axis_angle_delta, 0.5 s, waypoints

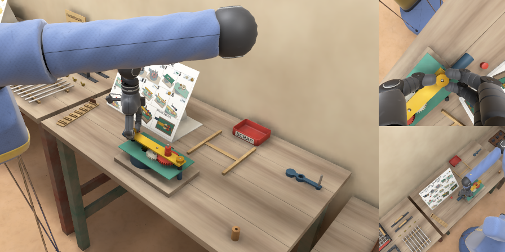R 525 -122 98, 0 0 -100, 67 74 0, 15, tips 0 -22 158, 15 16 159, -15 16 160. Base. Camera -59 -1086 889, 55 62 -56, 76 -65 4

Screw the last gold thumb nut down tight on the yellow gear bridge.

position: 0.0 0.0 0.1; rotation: -0.03 0.00 -1.00 13.8; gripper: 1.7; thumb: 0.0 -0.2 0.0; index: 0.0 0.2 0.0; middle: 0.0 0.2 0.0
base: 0.0 0.0 0.0
